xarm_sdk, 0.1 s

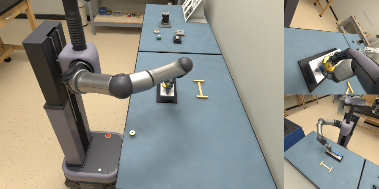R 488 -40 100, 0 0 -100, -38 92 0, 17, tips 11 24 104, 20 54 105, 5 53 104, -9 37 46. Base. Camera 414 -879 770, -5 75 -66, 100 8 0
arm.set_servo_cartesian([487.7, -40.3, 100.4, -180.0, 0.2, -157.6])
arm.set_gripper_position(183)
arm.move_thumb(10.6, 23.8, 104.0)
arm.move_index(20.0, 54.4, 104.9)
arm.move_middle(5.3, 53.1, 104.2)
arm.move_ring(-8.7, 36.6, 46.4)
base.move(0.0, 0.0, 0.0)

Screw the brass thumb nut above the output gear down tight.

arm.set_servo_cartesian([487.0, -41.0, 101.3, -179.9, 0.2, -157.7])
arm.set_gripper_position(23)
arm.move_thumb(15.5, 29.9, 102.9)
arm.move_index(19.0, 50.5, 103.9)
arm.move_middle(5.3, 51.3, 103.2)
arm.move_ring(-8.7, 36.1, 46.8)
base.move(-0.1, -0.1, 0.0)
